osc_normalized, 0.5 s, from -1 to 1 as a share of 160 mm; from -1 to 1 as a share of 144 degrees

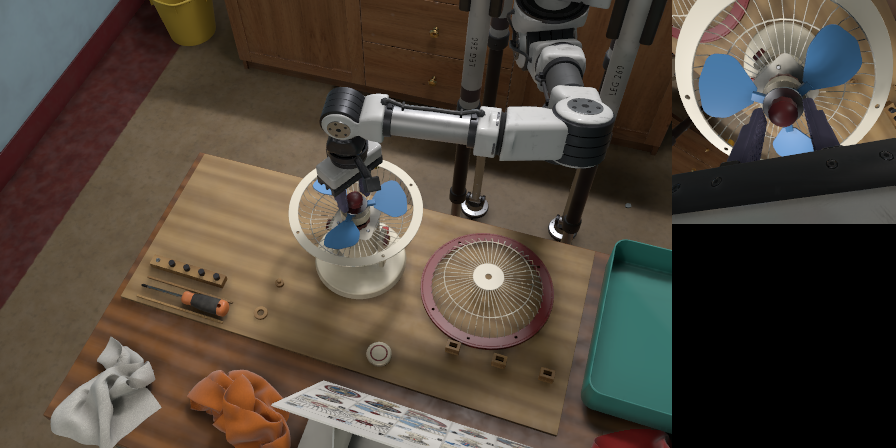R 649 -243 233, 0 1 -100, 88 -47 -1, 42. Base. Camera 1351 94 1297, -49 -27 -83, -37 93 -8

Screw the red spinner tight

[0.001, 0.002, -0.001, 0.001, 0.000, 0.005, 0.35, 0.000, 0.000, 0.000]
